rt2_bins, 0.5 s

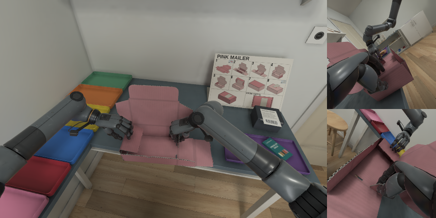R 575 13 835, 14 1 -99, -3 100 1, 0, tips 17 37 123, 24 50 124, 6 52 124, -13 54 121. L 536 249 859, 3 -44 -90, -5 89 -45, 30, tips 17 -23 123, 26 -70 124, 6 -70 125, -15 -71 121. Base. Head 9 41. Camera 132 13 1402, 74 11 -66, 15 -99 0

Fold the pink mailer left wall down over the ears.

0 126 128 126 128 119 128 255 128 128 128 128 128 128 128 128 128 128 128 128 128 128 128 128 128 128 179 128 128 128 128 128 128 128 127 128 128 128 128 128 128 128 128 128
